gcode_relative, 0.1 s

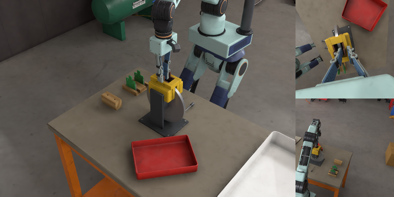R 594 200 1062, 0 0 -100, 100 9 0, 20. Camera 1369 983 1839, -51 -58 -63, -74 67 -2

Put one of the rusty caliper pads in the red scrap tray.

G91 G1 X0.0 Y0.0 Z0.0 A0.0 B0.0 C0.0 S0.0
